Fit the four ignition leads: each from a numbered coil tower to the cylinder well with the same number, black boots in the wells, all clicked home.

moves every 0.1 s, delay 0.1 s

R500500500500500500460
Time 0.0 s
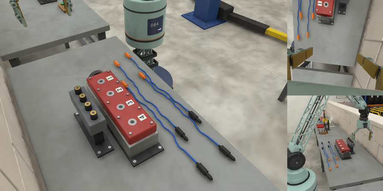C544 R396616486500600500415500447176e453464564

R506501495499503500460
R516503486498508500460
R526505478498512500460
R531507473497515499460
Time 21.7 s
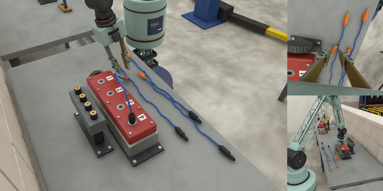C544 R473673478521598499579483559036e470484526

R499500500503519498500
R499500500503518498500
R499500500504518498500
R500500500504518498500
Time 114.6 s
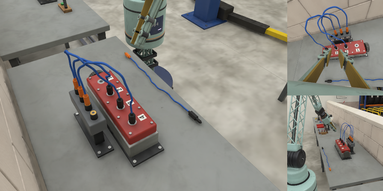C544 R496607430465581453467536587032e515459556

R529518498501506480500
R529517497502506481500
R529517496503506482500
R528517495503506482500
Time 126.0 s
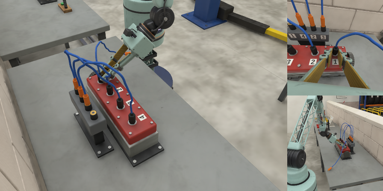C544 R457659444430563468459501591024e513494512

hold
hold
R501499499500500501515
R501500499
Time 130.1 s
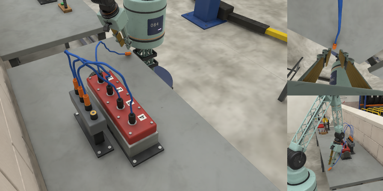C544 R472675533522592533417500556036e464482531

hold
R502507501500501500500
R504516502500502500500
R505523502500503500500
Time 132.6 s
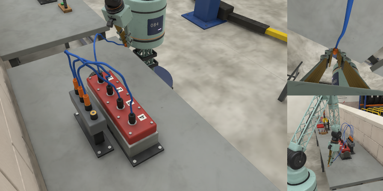C544 R475670534515595527419497559018e470478535

R503456494494499509500
R506456490493498509500
R508455486492497509500
R513456478491497509500
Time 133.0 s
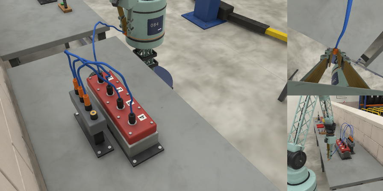C544 R477651530501599515419492557018e485459557

R517460471491496509500
R522466465491495508500
R525472462491495507500
R529479460491495506500
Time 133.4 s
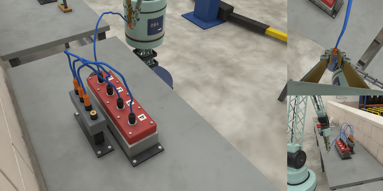C544 R484636520488599503417489554018e499449576

R531484457491496505500
R531487456492497504500
R529488456492498504500
R526489454492499504500
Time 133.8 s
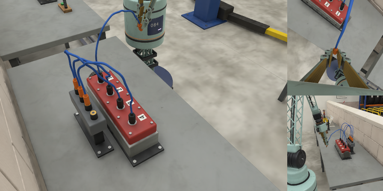C544 R498627500478597490415486551018e509449578

R525490451492500504500
R522492448492501504500
R519494446491502504500
R516498446491503504500
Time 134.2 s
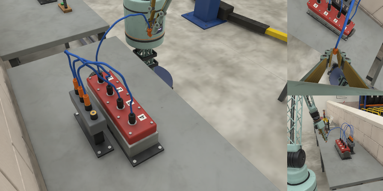C544 R509622479472594482417485554018e517452571

R515502447491503504500
R513504446491503504500
R510505444491504504500
R508506443491505504500
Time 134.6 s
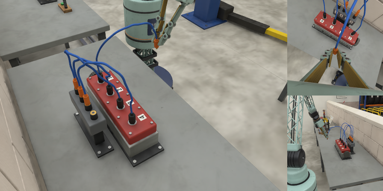C544 R515623456465590475421487560018e524459557

R506507444490505504500
R503508445489506504500
R498509445489506503500
R490509446490507504500
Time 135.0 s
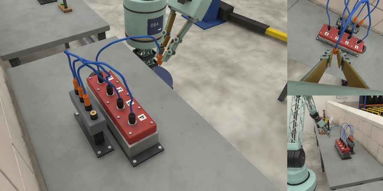C544 R517626432458586470429490569018e530470541

R482508448489508504500
R473508452489509504500
R465507456490510504500
R459507460491508503500
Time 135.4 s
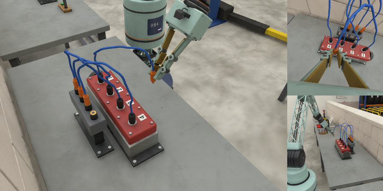C544 R509629410450580467440496580018e531482526

R455507464493506503500
R453506468
R453506469497500502500
R453505470
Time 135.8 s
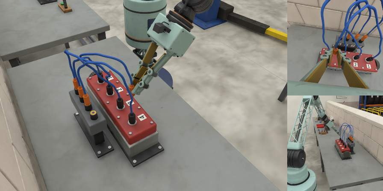C544 R490632395445577466447499585018e524492515

R453505472
R450505478
R450505486
R459504495
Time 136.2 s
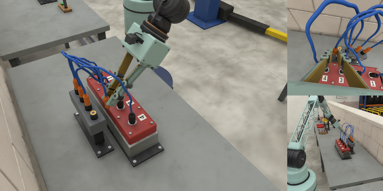C544 R470634384445576466447499585018e513499508

R472503501
R486502502
R495501501
hold
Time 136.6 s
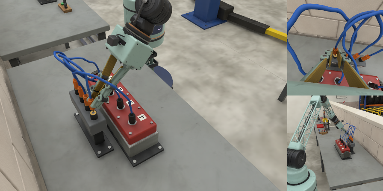C544 R460635383445576464446501584018e505499508

hold
hold
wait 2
R499503501
R499505502
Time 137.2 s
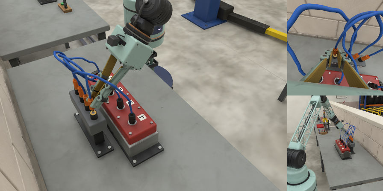C544 R460635383445576465446500584018e506500507

R499507502
R500507501
R501508500
R501509500
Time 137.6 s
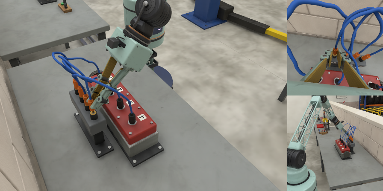C544 R459637384445576465446500584018e505500507

R501510500
R500514500
R500518500
R498517499
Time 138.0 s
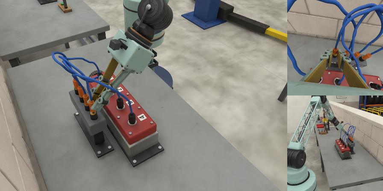C544 R460639384444575464446500584018e506502506

R499511500
hold
hold
R500502500
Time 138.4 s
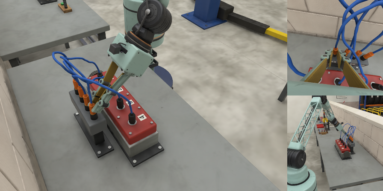C544 R459642384444575464447500584017e506503505

R500497500
R500496500
hold
hold
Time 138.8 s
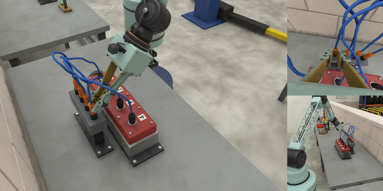C544 R459642384445576465446500584017e505502505

R501500500
R502502500
R501503501
R501503501
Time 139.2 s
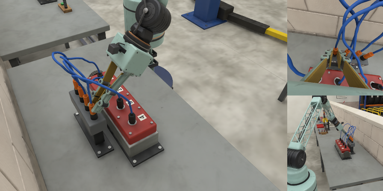C544 R459642384445576465447500585017e506503505

hold
hold
hold
R500500500500499500519
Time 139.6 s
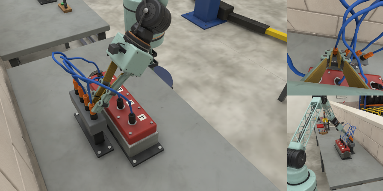C544 R459642384445576465447500585017e506503505

R500498500501500498500
R500497500
hold
hold
